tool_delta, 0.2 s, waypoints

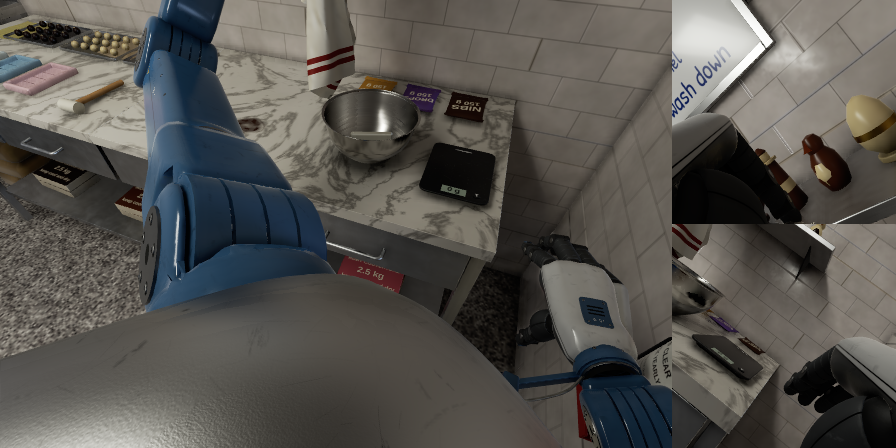R 343 534 321, 13 82 55, 18 -57 80, 136, tips 21 -15 175, 30 149 177, 6 149 178, -18 150 173, -40 147 146. L -28 2 1001, 6 76 65, -7 65 -76, 0, tips 21 -55 178, 25 -75 179, 9 -64 89, -14 -61 79, -31 -59 72. Camera 593, 0 74 67, 100 0 0

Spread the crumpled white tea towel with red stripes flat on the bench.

R500500500t500500500i500500500m500500500r500500500l500500500 L505493490503499499500t502481494i502520493m500500501r499500500l501500500
